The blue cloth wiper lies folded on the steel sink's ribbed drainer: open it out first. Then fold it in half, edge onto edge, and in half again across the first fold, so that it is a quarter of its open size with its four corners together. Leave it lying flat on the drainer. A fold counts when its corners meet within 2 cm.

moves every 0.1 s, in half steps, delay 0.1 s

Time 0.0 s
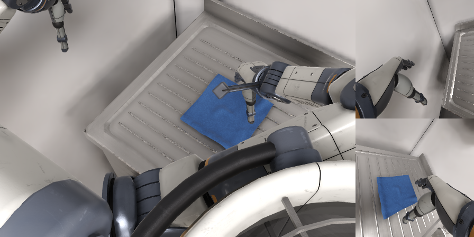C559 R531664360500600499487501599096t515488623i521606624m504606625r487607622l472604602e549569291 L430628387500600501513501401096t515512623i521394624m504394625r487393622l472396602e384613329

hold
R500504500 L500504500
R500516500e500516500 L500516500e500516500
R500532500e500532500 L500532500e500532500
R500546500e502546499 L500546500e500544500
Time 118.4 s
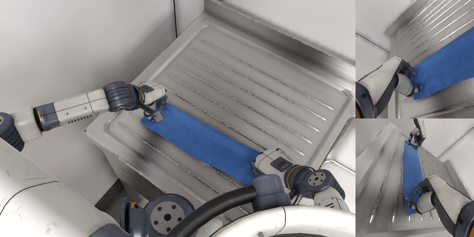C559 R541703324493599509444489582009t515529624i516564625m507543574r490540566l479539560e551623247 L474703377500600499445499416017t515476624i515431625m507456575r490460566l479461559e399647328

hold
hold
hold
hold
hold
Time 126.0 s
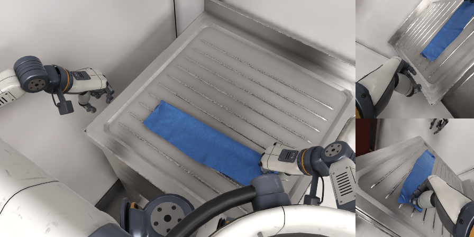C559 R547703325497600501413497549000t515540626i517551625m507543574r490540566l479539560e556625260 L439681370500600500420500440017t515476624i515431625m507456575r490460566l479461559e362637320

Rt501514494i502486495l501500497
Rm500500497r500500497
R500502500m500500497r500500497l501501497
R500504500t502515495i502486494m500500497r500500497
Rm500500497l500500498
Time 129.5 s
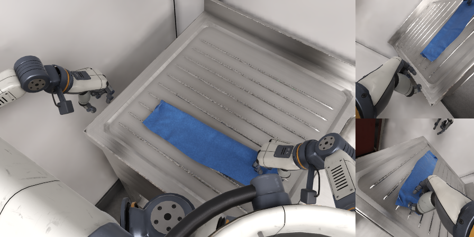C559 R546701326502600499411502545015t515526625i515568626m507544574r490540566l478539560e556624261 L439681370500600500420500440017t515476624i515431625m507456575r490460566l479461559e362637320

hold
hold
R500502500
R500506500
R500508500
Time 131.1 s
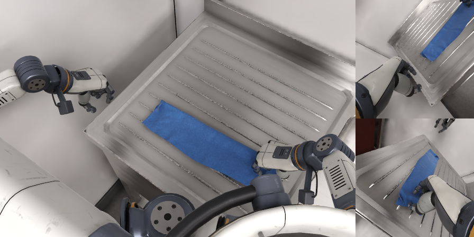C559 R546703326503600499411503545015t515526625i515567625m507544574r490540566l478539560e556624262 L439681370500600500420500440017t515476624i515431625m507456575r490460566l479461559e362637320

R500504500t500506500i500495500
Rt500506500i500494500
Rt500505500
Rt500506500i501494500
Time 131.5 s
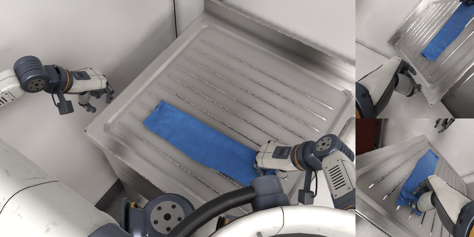C559 R545703326503600499411503545006t515532625i515562626m507544574r490540566l478539560e556624262 L439681370500600500420500440017t515476624i515431625m507456575r490460566l479461559e362636320

Rt500506500i501494500
Rt500506500i501494500
Rt500507500i500494500
Rt500509499i501493499
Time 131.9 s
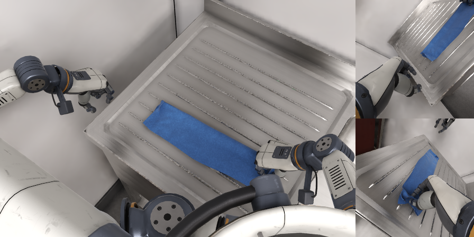C559 R545703326503600499411503545000t515537626i516556626m507544574r490540566l478539560e556624262 L439681370500600500420500440017t515476624i515431625m507456575r490460566l479461559e362637320

R502504499t500505499i501492498
Rt501508498
R502502499t502511496i502489496m500500498r500500498l501500498
Rt503516494i503485494m500500497r500500497
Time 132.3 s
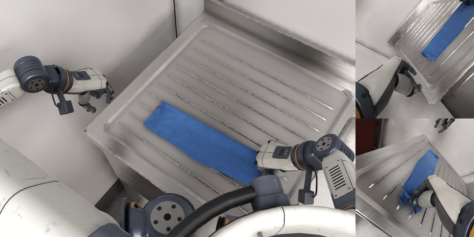C559 R546703326503600499411503545000t514539626i516554626m507544574r490540566l478539560e556624262 L439681370500600500420500440017t515476624i515431625m507456575r490460566l479461559e362637320

Rm500500497l501501497
R500504500m500500497r500500497
Rm500500497r500500497l501500497
Rm500500497l500500498
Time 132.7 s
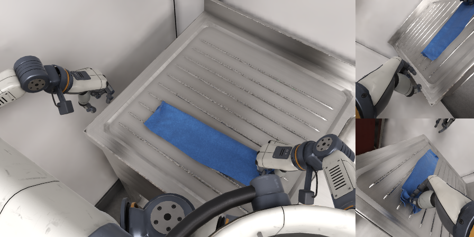C559 R546703326503600499411503545000t515540625i518554626m507544570r490540562l479540556e556624262 L439681370500600500420500440017t515476624i515431625m507456575r490460566l479461559e362637320

R500502500m500500497r500500497l500500498
Rm500500497l500500498
Rm500500497r500501497l500501498
Rm500500497l500501498
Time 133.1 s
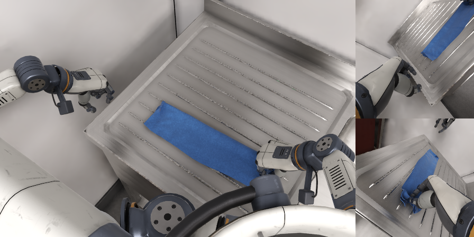C559 R546703326503600499411503545000t515540625i518554626m507544566r490540559l479540554e556624262 L439681370500600500420500440017t515476624i515431625m507456575r490460566l479461559e362637320

Rm500500497r500501498l500501498
R499504498m500501498
Rr499501499l500501499
Rm500501499r499501499l500501499
hold
Rr500501499
hold
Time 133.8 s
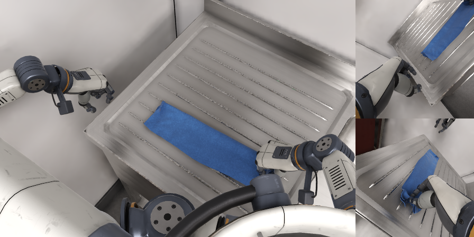C559 R546703326503600499411503545000t515540625i518554626m507545563r490542556l478542551e556624262 L439681370500600500420500440017t515476624i515431625m507456575r490460566l479461559e362637320

R498492501r500501499
R487458509498502497500
R477422516495504493500
R474408518494506492500
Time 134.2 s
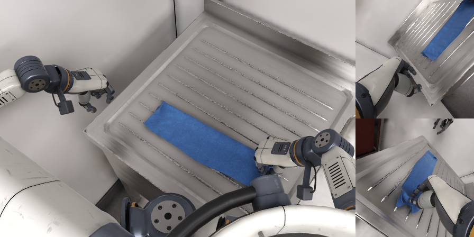C559 R543695327505600497411506546000t515540625i518554626m507545562r490543556l478542551e556622260 L439681370500600500420500440017t515476624i515431625m507456575r490460566l479461559e362637320

R477420516494504492500
R487456509497502495500
hold
hold
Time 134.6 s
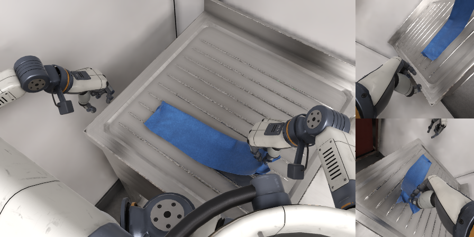C559 R540684329510599494413511548000t515540625i518554626m507545562r490543556l478542551e556620259 L439681370500600500420500440017t515476624i515431625m507456575r490460566l479461559e362637320

hold
hold
hold
R485462513498502497500
R465426527495506493500
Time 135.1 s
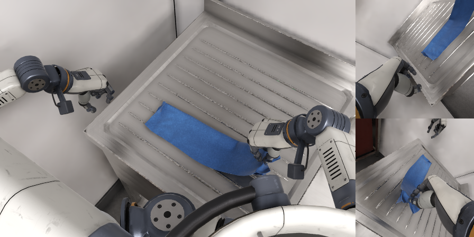C559 R540683329510599494413511548000t515540625i518554626m507545562r490543556l478542551e556620259 L439681370500600500420500440017t515476624i515431625m507456575r490460566l479461559e362637320

R449426535494506492500
R436440542494504492500
R426456548494504492500
R422468552494506492500
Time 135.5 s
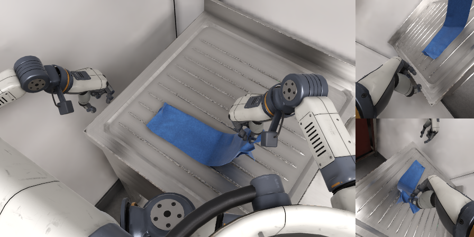C559 R529668337516598490416519550000t515540625i518554626m507545562r490543556l478542551e557619267 L439681370499600500420500440017t515476624i515431625m507456575r490460566l479461559e362637320

R420482553494506492500
R420494553493504490500
R418508554492504488500
R422522552491504487500
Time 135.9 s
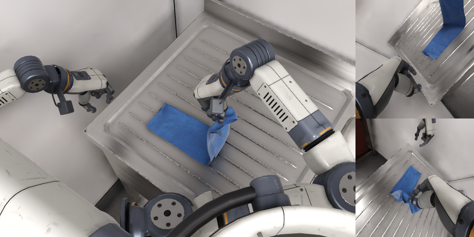C559 R512665348524596484419529552000t515540625i518554626m507545562r490543556l478542551e557624288 L439681370499600500420500440017t515476624i515431625m507456575r490460566l479461559e362636320

R422534549490502485500e457524607
R424544548490502485500e445518604
R428550547491502484500
R431556545491502484500
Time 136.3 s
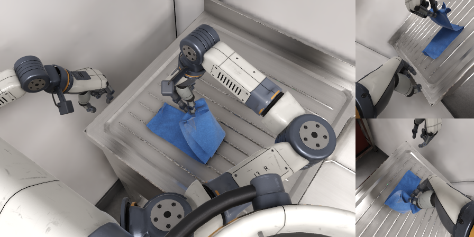C559 R496673359534591476424542551000t515540625i518554626m507545562r490543556l478542551e547629312 L439681370499600500420500440017t515476624i515431625m507456575r490460566l479461559e362636320

R438564540490502485500
R446574535491502487500
R454584529493502486500
R464584522493502486500
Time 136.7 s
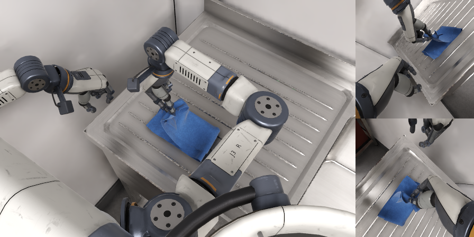C559 R482689368545583468432555548000t515540625i518554626m507545562r490543556l478542551e528637331 L439681370499600500420500440017t515476624i515431625m507456575r490460566l479461559e362637320

R477568513492500488500
R488552508494500492500
R497526502
R500508500
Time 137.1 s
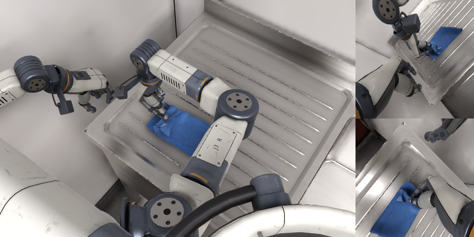C559 R479700370550579463436562546000t515540625i518554626m507545562r490543556l478542551e521641334 L439681370500600500420500440017t515476624i515431625m507456575r490460566l479461559e362637320

hold
hold
R507472495502500503500
R516442489506500505500
